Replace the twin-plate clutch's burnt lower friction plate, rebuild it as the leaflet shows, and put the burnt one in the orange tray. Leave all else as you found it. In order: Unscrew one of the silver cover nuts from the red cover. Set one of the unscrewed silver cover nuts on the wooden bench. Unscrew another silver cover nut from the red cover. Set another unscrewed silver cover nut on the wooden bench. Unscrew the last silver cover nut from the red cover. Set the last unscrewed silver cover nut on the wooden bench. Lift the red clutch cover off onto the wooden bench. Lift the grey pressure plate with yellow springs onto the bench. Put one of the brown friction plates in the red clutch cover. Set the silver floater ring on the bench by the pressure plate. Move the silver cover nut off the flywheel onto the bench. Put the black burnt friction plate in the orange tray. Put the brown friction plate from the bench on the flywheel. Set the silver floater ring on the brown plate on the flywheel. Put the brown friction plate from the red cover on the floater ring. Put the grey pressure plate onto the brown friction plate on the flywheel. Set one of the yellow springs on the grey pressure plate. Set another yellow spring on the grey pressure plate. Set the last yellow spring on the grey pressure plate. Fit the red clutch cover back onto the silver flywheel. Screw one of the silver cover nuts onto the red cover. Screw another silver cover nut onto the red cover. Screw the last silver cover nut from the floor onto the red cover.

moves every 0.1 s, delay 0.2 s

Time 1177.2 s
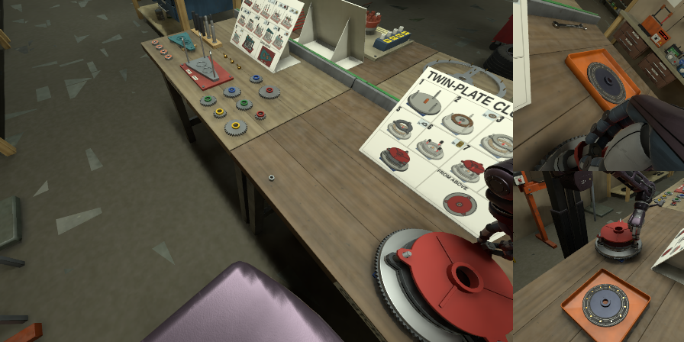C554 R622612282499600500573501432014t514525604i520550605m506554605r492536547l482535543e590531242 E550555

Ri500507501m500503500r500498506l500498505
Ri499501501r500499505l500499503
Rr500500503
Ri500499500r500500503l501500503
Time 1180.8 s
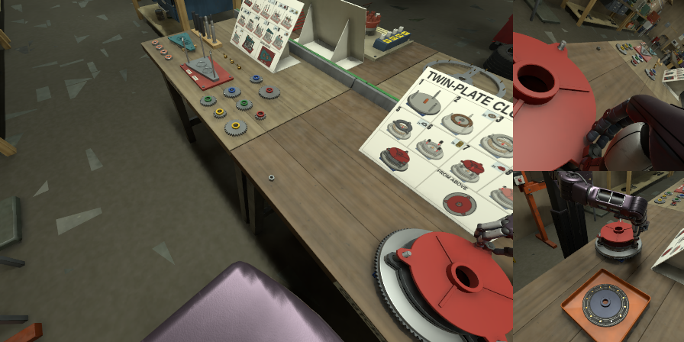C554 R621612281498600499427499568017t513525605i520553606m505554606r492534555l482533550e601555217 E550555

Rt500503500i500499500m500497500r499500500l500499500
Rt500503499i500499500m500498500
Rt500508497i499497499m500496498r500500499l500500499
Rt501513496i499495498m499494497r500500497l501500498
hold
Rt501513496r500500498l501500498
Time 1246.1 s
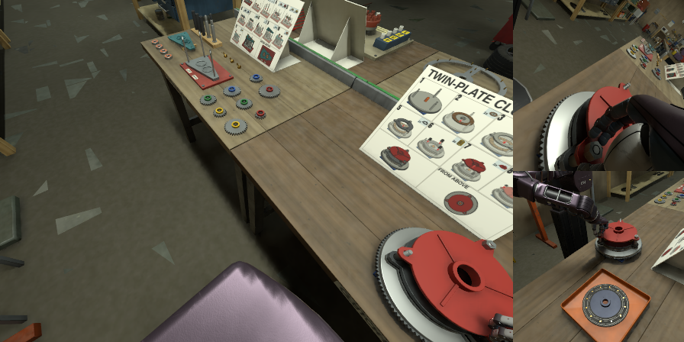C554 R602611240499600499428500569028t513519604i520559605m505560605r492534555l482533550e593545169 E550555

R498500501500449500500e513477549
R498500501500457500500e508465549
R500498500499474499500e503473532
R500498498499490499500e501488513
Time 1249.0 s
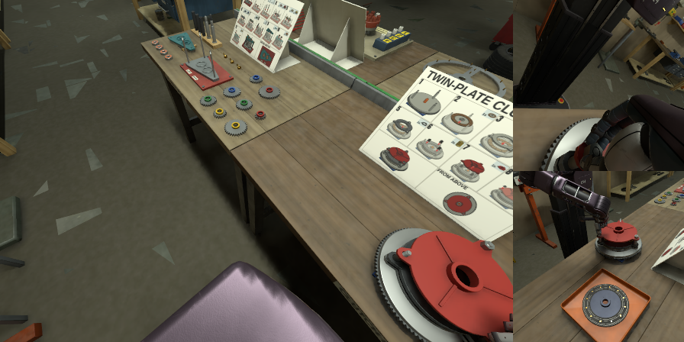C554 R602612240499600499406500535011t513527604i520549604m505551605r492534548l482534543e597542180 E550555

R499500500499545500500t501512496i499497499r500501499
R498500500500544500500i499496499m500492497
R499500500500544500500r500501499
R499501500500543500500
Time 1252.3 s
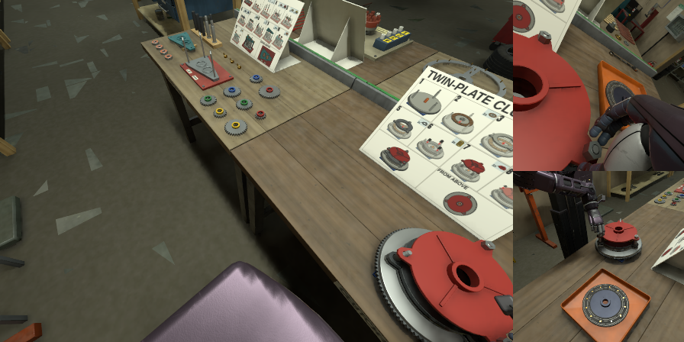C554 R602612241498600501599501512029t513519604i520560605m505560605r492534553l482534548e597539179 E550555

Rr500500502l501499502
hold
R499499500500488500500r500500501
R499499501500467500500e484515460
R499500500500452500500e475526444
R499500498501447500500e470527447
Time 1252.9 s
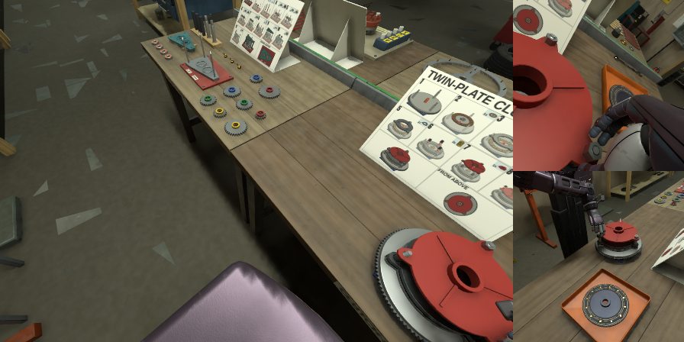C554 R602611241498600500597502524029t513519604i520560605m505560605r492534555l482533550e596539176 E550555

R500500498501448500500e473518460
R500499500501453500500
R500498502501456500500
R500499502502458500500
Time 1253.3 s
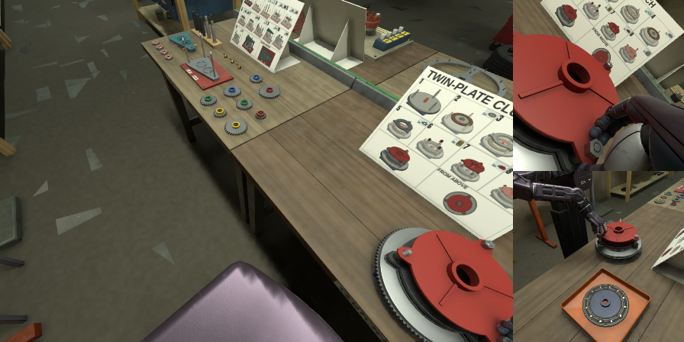C554 R602612241498600498550503587029t513519604i520560605m505560605r492534556l482533550e585548157 E550555

R501499501502458500500
R501500500501456500500
R500500500500452500500
R499499501501449501500
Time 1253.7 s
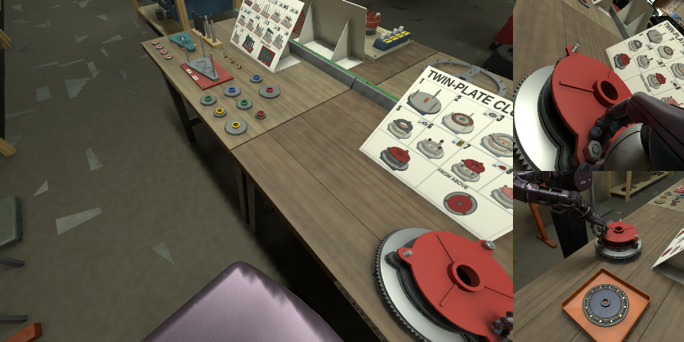C554 R602611240499600499492501600029t513519604i520560605m505560605r492534556l482533550e586547158 E550555

R498499502501446501500
R498500502501444501500
R498500501500444500500
R498500500500444500500e517496544
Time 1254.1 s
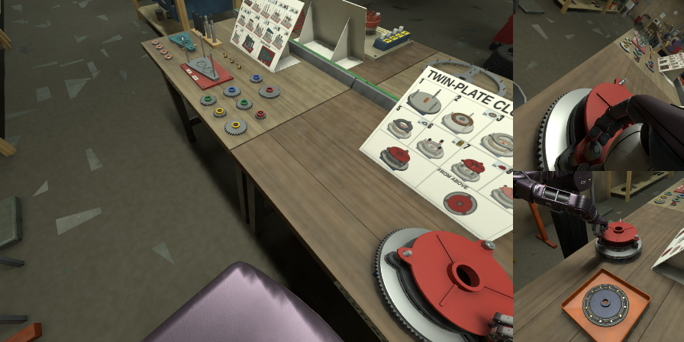C554 R602611240499600499434500575029t513519604i520560605m505560605r492534556l482533550e592547167 E550555

R498500501500446500500e515482549
R499499501500450500500e511465554
R499499500500467500500e505468539
R500499498499487499500
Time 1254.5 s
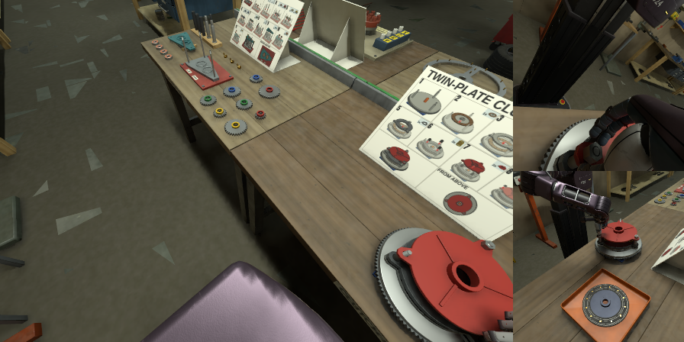C554 R601612241499600500400499507029t513519604i520560605m505560605r492534556l482533550e599545185 E550555

hold
hold
hold
Rt500510500i500491500m500495500
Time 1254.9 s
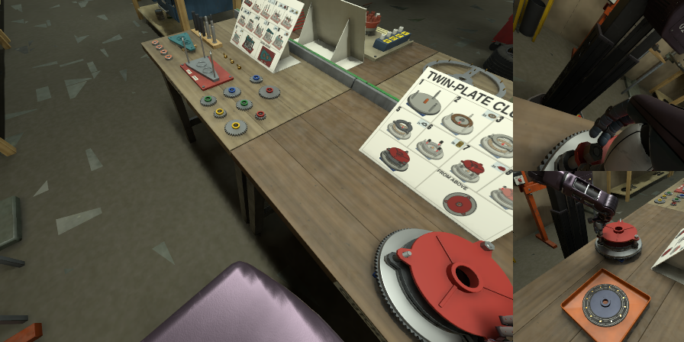C554 R602612240499600499401499488029t513519604i520560605m505560605r492534556l482533550e601537194 E550555

Ri500490500
Rt500504500i500496500m500495500
Rt500499500i500497500m500495500
Rt500502499i500499500m500499499
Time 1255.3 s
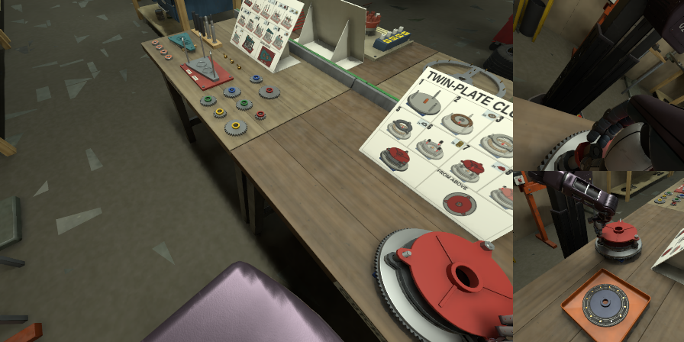C554 R602612240499600499401499488016t513526605i520552605m505555605r492534556l482533550e601537194 E550555

Rt501507498i499497499m500498498r500500499l500500499
Rt501512497i499495499m500496498r500500497l500500498
Rt501509498i500497499m500497499
Ri500497499l501500498
Rm500497499r500500498l501501498
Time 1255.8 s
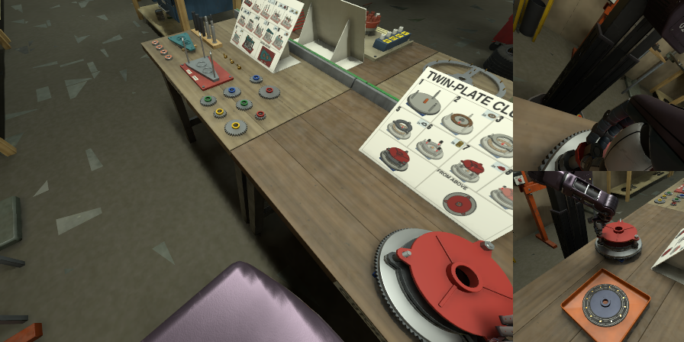C554 R602612240499600499401499488011t513528604i519550605m505552604r492534554l482533548e600537194 E550555

Rt500509497m500496499r500500498
Rr500500498l500500498
Ri499497499r500500498l500500498
R498499501500501500500t501510497r500500498
R498499501500515500500t501511497m500496498r500500498l500501498
R497499501500532500500i500496499m500495498r500501498e496508472
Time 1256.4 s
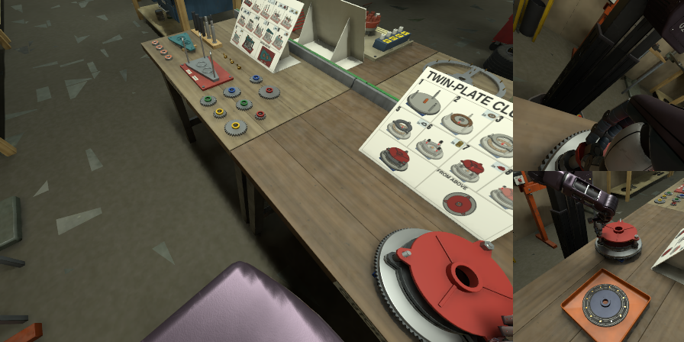C554 R602612240499600499401499488011t513528604i519549605m505552605r492534550l482533545e600537194 E550555

R497499500500542500500t500512496e492515458
R497499500500544500500l500501499e489519455
R498499500500545500500r500501499e486519455
R498499500499544500500t501512496e484513459
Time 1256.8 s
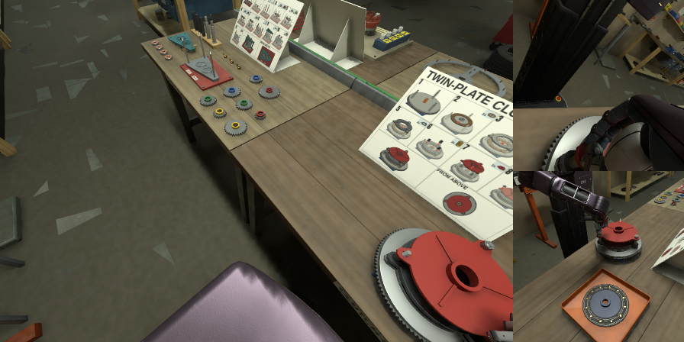C554 R601612240499600499408499539010t513528604i520548605m505552604r492535548l482534543e597541181 E550555

R498500500499544500500e483508463
R498500501500544499500e482508466
R499500501500544499500
R499500501500544500500
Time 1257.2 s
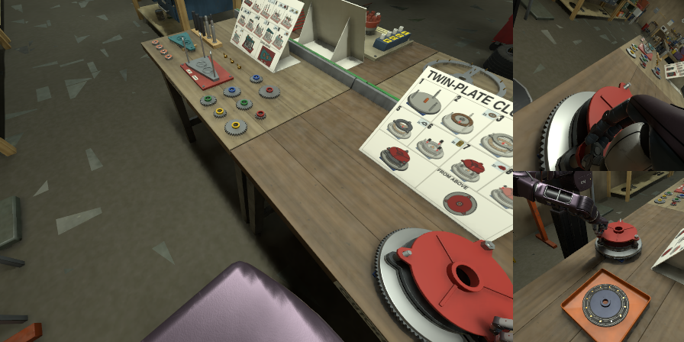C554 R601612240498600498442500582010t512528604i520548605m505553605r492535547l482535543e593545169 E550555

R499500501500544500500
R499500501500542500500
R499500501499542500500
R499500501499543500500
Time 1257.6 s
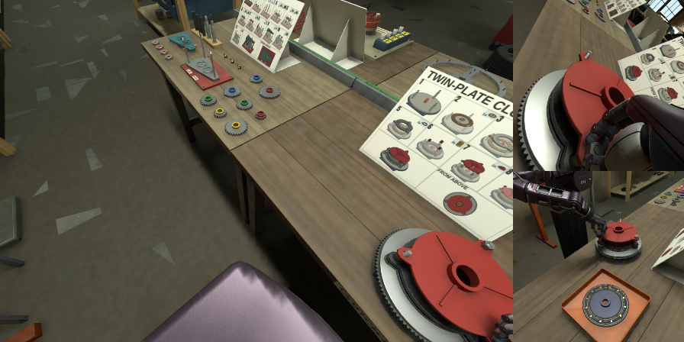C554 R601612240499600499500501600010t512529604i520549605m505553605r492535547l482535543e586548158 E550555

R500500501500544500500t502510497i498496498m500492497r499501499
R501500501500544500500
R501500501500545500500
R501500501499545499500
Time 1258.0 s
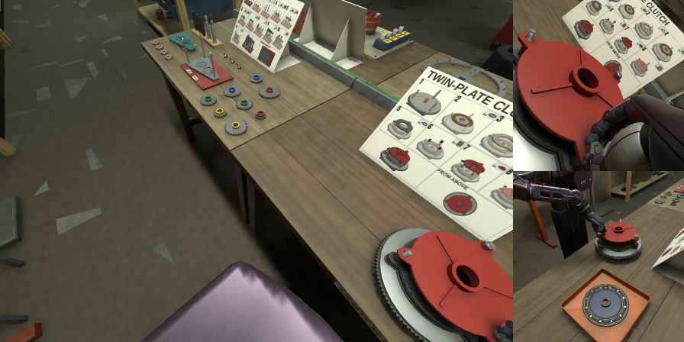C554 R601612241498600500557501582010t513529604i520549605m506553605r491536547l482535543e584549156 E550555

R501499501499537499500
R500499500500529499500
R499500501500522500500
R499500501500519501500
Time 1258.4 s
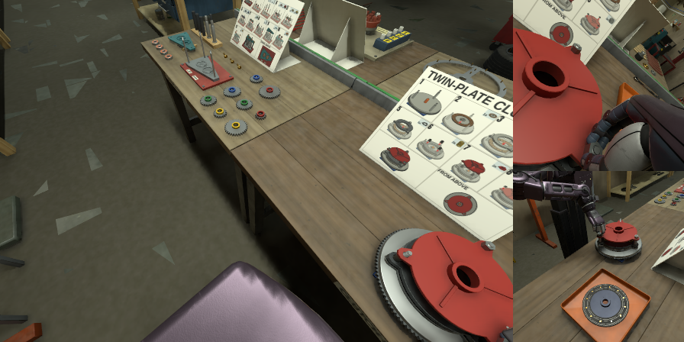C554 R602612241499600501594501535010t514529604i519550604m506552605r491536547l482535543e593548168 E550555

R500500500499517500500e512464532
R500499500499511499500e508467525
Re503484510
hold
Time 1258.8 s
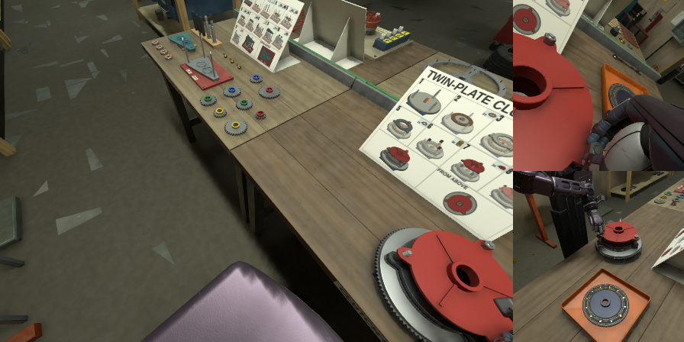C554 R602611241499600501599501514010t514528604i519549604m506552604r491536547l482535543e596542176 E550555

hold
Rt499510497i500496499m499495498
Rt499505499i500498500m500498499
Rt500499500i500501500m500501500
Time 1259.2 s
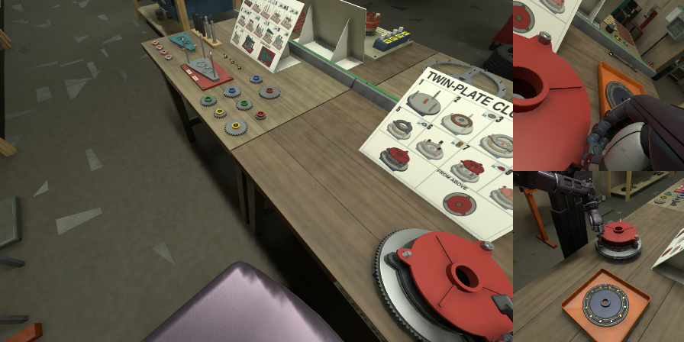C554 R602612241499600501599501512010t514528604i519549604m505551604r491536547l482535543e597539179 E550555

Rt500498500i499503500m501503500
Rt500496500i500505500m500505500
R499500500t499493500i500508500m500507500r500500501l500499501
Rt498493500m500505501r500498505l500498505
Rt499496500r500499504l500499504
Ri500502501r501498504
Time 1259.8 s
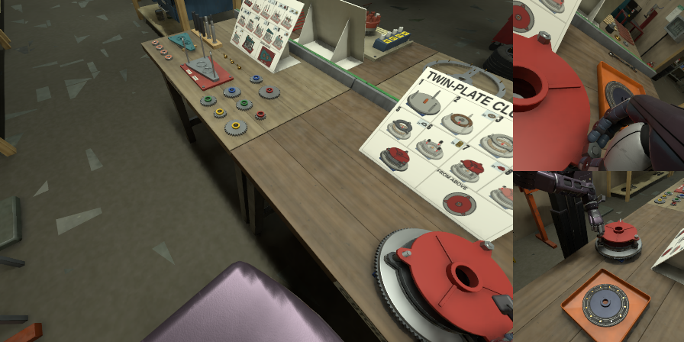C554 R602612241499600500599501512023t514522605i519556605m506558605r491536547l482534543e597539179 E550555

Rr500499504l500500501
Rr500499504l500500501
Rr500500503l501499503
Rt499500500l500500501
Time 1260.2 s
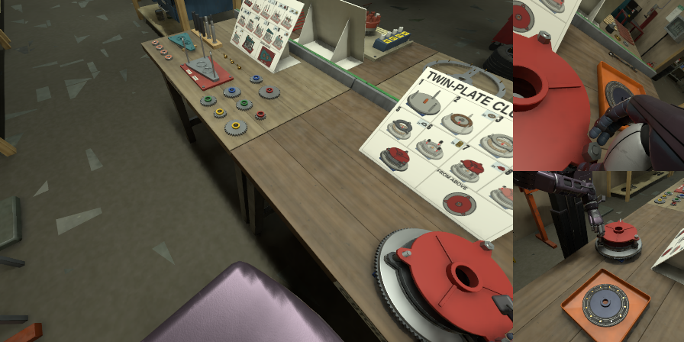C554 R602612241499600500599501512028t513519604i519559606m506560605r492534553l482533547e597539179 E550555

Rl500500501
R499499501500493500500l500500501
R498500501500474501500e487512467
R498500500500456501500e476525446
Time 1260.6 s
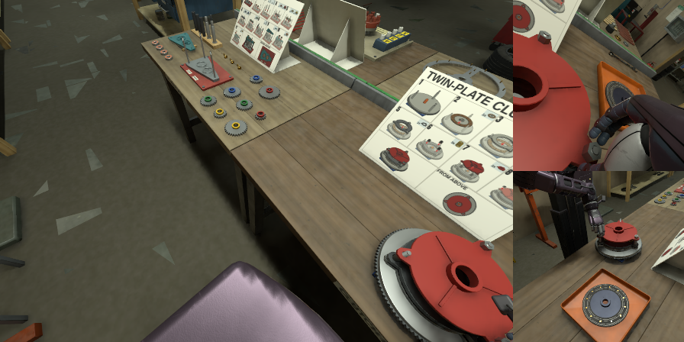C554 R602612241499600500599501516028t512519604i519559606m506560605r492534555l482533549e597539178 E550555

R499499498501447500500e470528443
R499499497501447500500i501500500m499500500e472519456
R500499499501451500500
R500499501502455500500
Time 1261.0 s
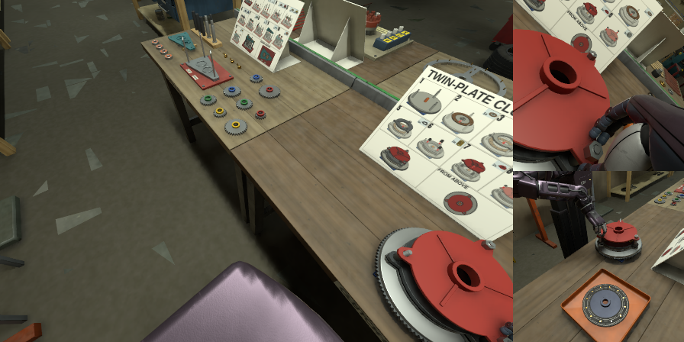C554 R601612241498600499574502567028t512519604i519559606m506560605r492534555l482533550e589546163 E550555

R501499502502457500500
R501500501501458500500
R501499501501458500500
R500499501501454500500
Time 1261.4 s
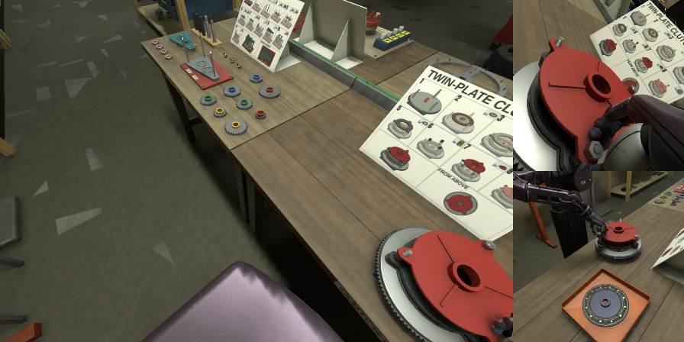C554 R602611240498600499512502599028t512519604i520559606m505560605r492534555l482533550e585548157 E550555

R499499501501449500500
R499500501501446501500
R499500502501445501500
R498500502501445500500
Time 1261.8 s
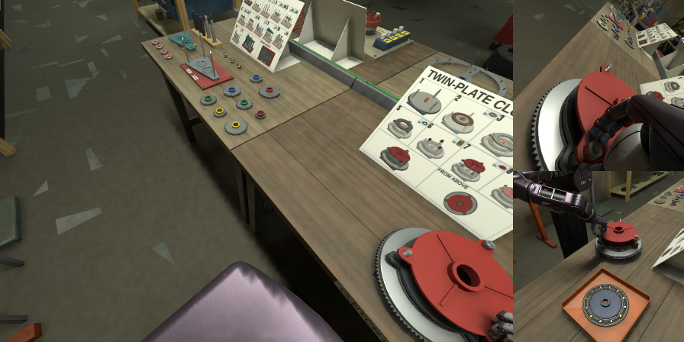C554 R602611240499600499454501589028t512519604i520559606m505560605r492534555l482533550e589546163 E550555

R498500501500445500500
R498500500500445500500e516490548
R498501501500447500500e513468556
R500500500499462499500e507466545
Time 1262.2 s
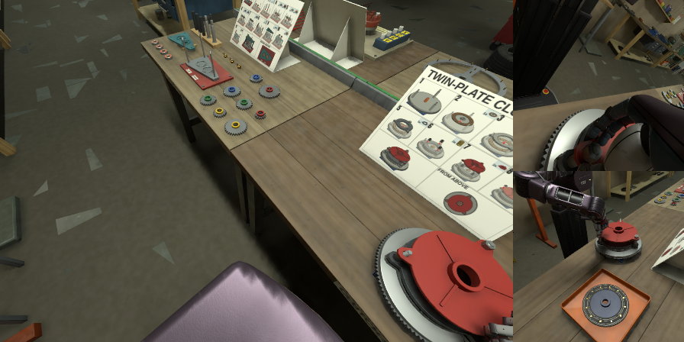C554 R602612241499600500402499521028t512519604i520559606m505560605r492534555l482533550e599546183 E550555

R501499499499482499500e501481522
hold
hold
hold
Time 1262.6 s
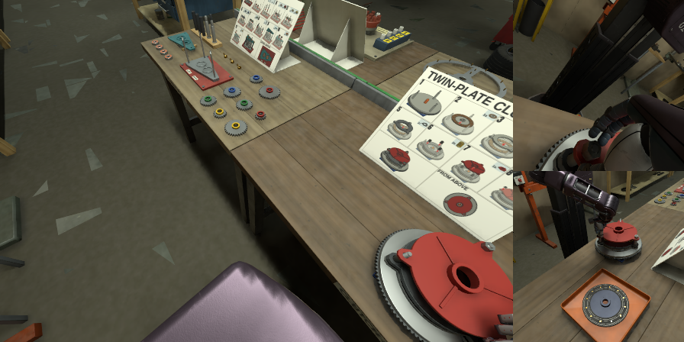C554 R602612240499600499401499487028t512519604i520559606m505559605r492534555l482533550e601537194 E550555

Rt500505500i500494500m500495500
hold
Rt500505500i500494500m500495500
Rt500504500i500495500m500495500
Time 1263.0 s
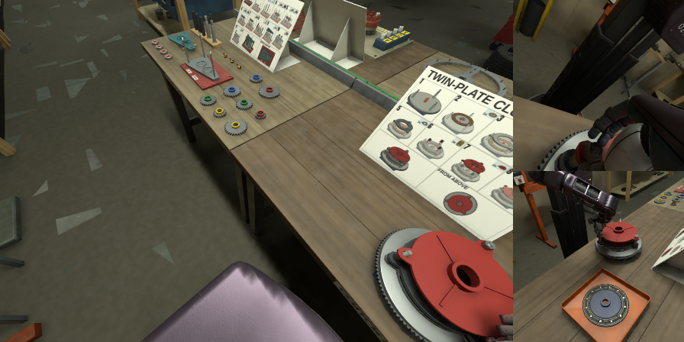C554 R602612240499600499401499488023t512521605i520556606m505557606r492534555l482533550e601537195 E550555

Rt500504500m500496500
Rt500501499i499498499m500499499
Rt501506498i499496498m500497498r500500499
Rt501511497i499494498m500495498r500500497l501500498
Rt501510498i499495499
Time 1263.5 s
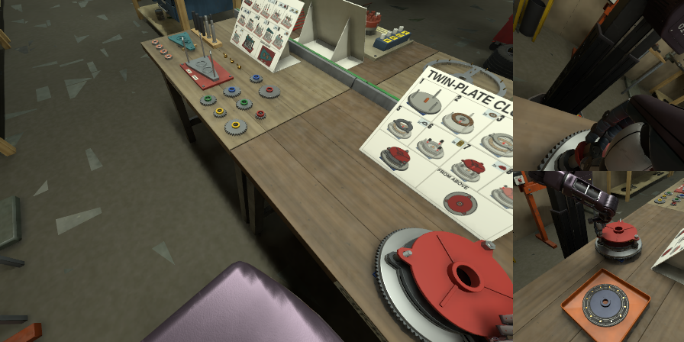C554 R602612240499600499401499488014t513525604i520551605m505552605r492534555l482533550e601537195 E550555

Rt500507498i499496499
Rr500500498l500500498
Rr500500498
Rr500500498l500500498
hold
R498499500500512500500r500500498l501501498
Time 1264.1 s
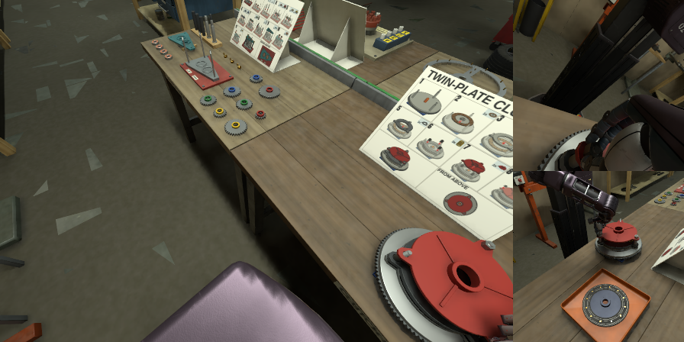C554 R602612240499600499401499488011t513527604i520549605m505551605r492533551l482533546e601537195 E550555

R498499500499529500500
R498499500499541500500e493513461
R498499500500544499500t501508498i500497499r500501498l500500499e490519454
R498499500500544499500e487519454
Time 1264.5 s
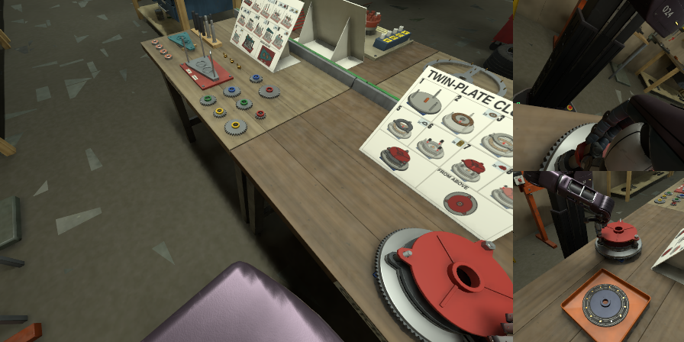C554 R602612240499600498402499521011t512526604i520549605m505551605r492533549l483534544e599539186 E550555

R498499500500544500500e484514457
R498499500500544500500t501510497i499497499m500495498r499501499l500501499e483508463
R498500500500545500500t501511497i499496499e481508464
R498499500500545500500t502511496m500494497r500501499
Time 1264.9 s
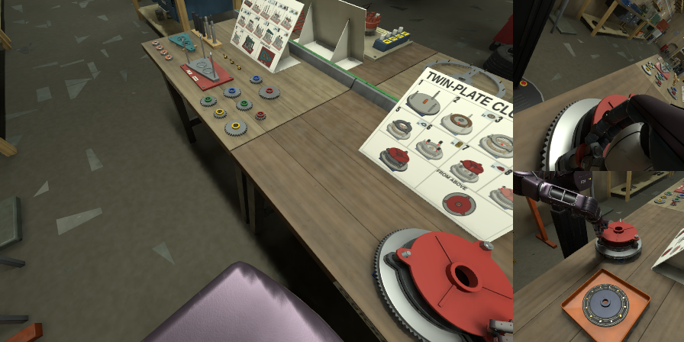C554 R601612240499600499433500575011t512527604i520549605m505552605r492534548l482534543e593545170 E550555

R498499500500544500500r500501499
R498499500499543499500m500493497
R498500500499542499500t502510497i499495498
R498500501499542500500
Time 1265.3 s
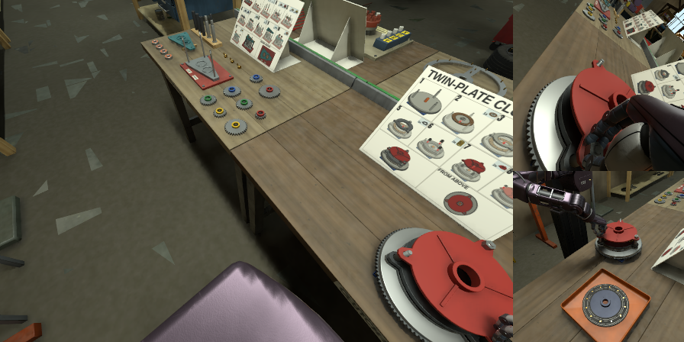C554 R601612240498600499490501599010t512529603i520549605m505553605r492536547l482535543e586547158 E550555

R499500500500542500500
R499500500500543500500t502509497m499491496r500501500
R499499501499544499500
R500499501499544499500
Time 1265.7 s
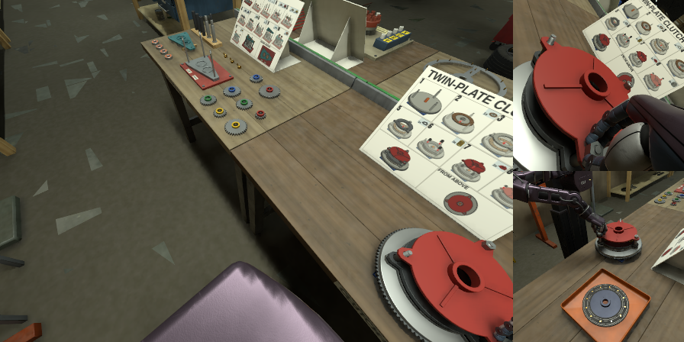C554 R601612240497600500541501591010t512529603i520549605m506553605r492536547l482535543e584548155 E550555

R500499501499544499500
R500500501499540499500
R500500500499530499500
R499499500499523499500e512496523
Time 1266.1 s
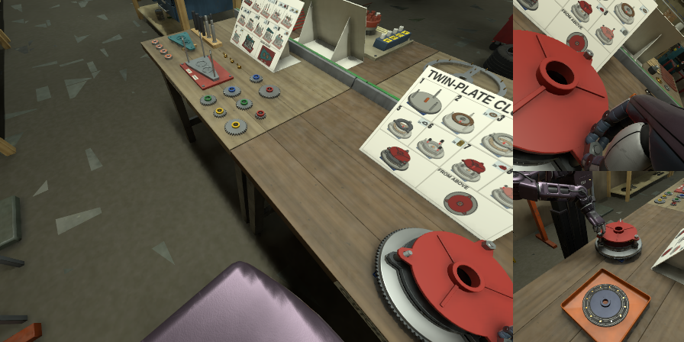C554 R601612241498600501586502551010t513528603i520549605m505552605r492536547l482535543e589548162 E550555

R499500501500520500500t500505499i499497499m500495498
R499500500500518500500e512468532
R499499500499512500500e509469525
R500499499t500507498m500494498e503483512
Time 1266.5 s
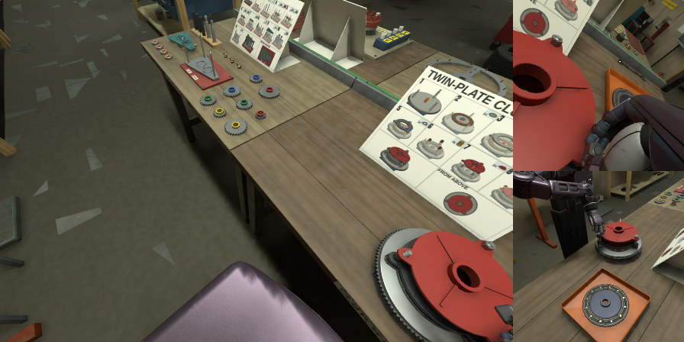C554 R602612241498600501598501520010t513528604i520549605m505552605r492536547l482535543e595547172 E550555

Rt500507498i500498499m500495498
hold
Rt500508498
Rt499504499i499499500m500498499
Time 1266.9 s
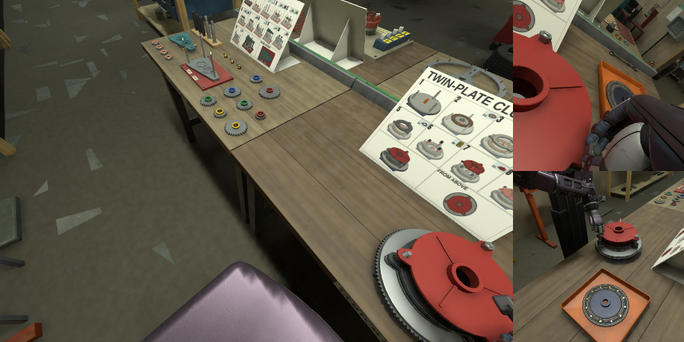C554 R602612241499600501599501512011t513527604i520549605m505552605r492536547l482535543e597539179 E550555

Rt499500500i499500500m500501500
Rt500497500i500502500m500502500
Rt500495500i500504500m500504500
Rt500493500i500509500m500507500r500499502l500499501
Ri500510500r500499503l500499503
Rt499497500i500506500m500503500r500498506l501498504
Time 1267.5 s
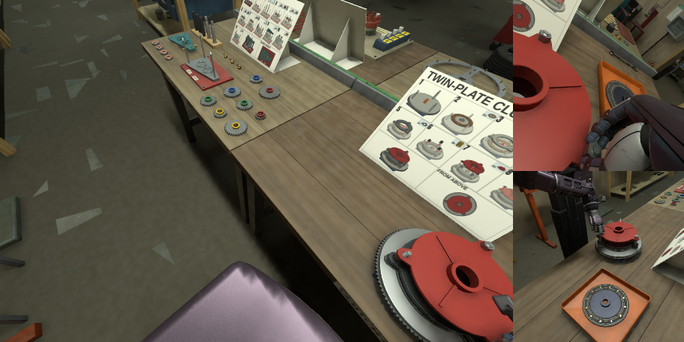C554 R602612241499600500599501512016t513524604i520551605m506554605r492536547l482535543e597539179 E550555

Rl500499504
Rr500500503
Rr500500502l500500502
Rr500500502
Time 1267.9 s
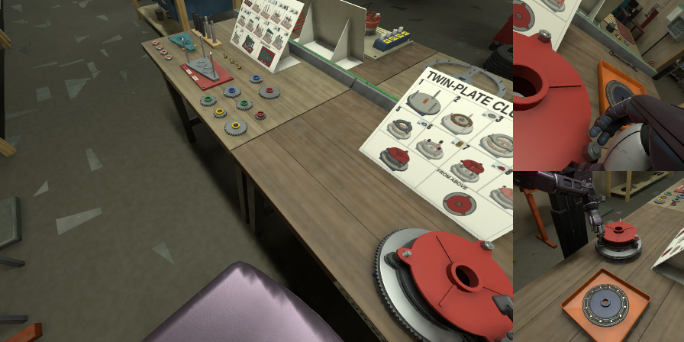C554 R602612241499600500599501512028t513519604i520560605m506559605r492534553l482533548e597539179 E550555

Rr500499502l500500502
hold
R499500501500495500500l500500501
R498500501500476500500e489510470
R498500500501457500500e476524447
R498500498501448500500e470527443
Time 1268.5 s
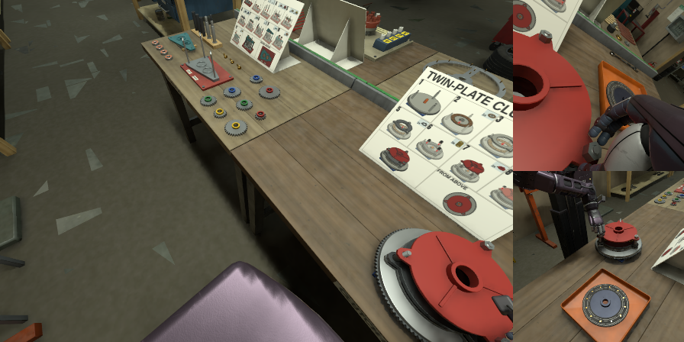C554 R602613241498600500598502519028t512519604i520560605m506559605r492534555l482533550e595541175 E550555

R499500498501447500500
R500500500501450500500
R500500501501454500500i500499501
R500500501501457500500
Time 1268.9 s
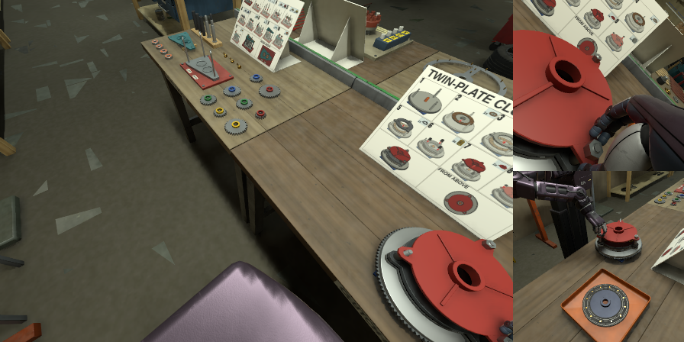C554 R601611241498600499563502578028t512519604i520560605m506559605r492534555l482533550e585547158 E550555

R500500501501458500500
R501500500500457500500
R501500500500454500500
R500500501501450501500
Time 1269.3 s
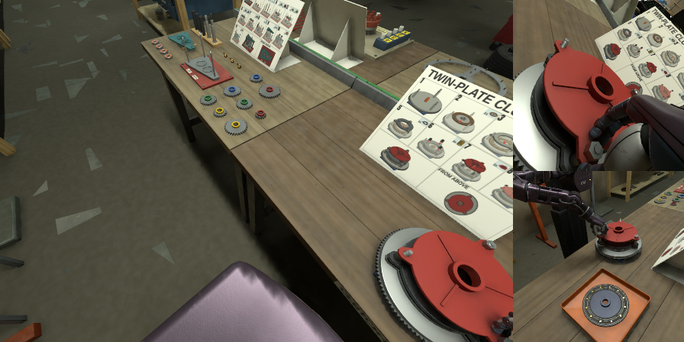C554 R602611241499600499506501600028t512519604i520559606m506559605r492534555l482533550e586546158 E550555

R499500502501447501500
R498500502501445501500e521505534
R498500501500444500500i500500499e520505539
R499500500500445500500e518500543
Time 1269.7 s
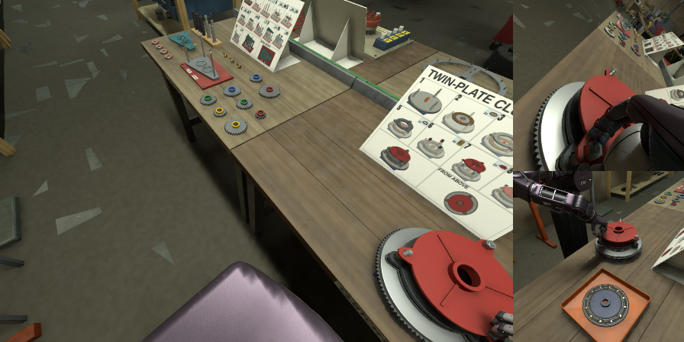C554 R602611240499600499440500580028t512519604i520559606m506559605r492534555l482533550e593546170 E550555

R499500501500447500500e515489545
R498500501500448500500e512472551
R500499500500459499500e507465546
R501498499499479499500e502477526
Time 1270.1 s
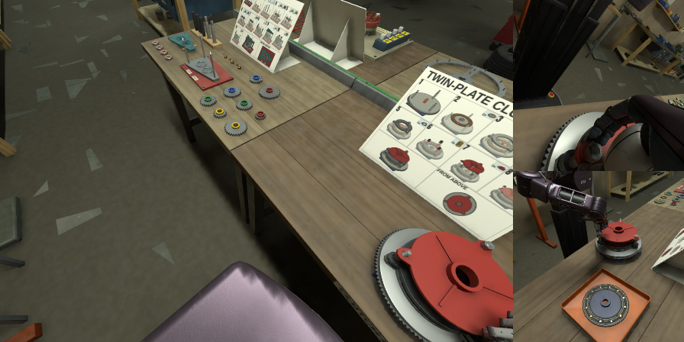C554 R601612241498600500401499515028t512519604i520559605m505559605r492534555l482533550e600543188 E550555

Re500492508
hold
hold
Rt500505500i500496500m500496500
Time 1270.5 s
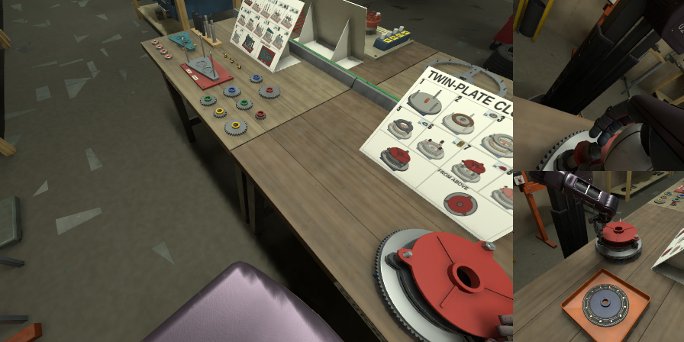C554 R602612240499600499401499487028t512519604i520559605m506559605r492534555l482533550e601537194 E550555

Ri500491500
Ri500496500m500496500
Rt500504500i500496500m500496500
Ri500497500m500496500
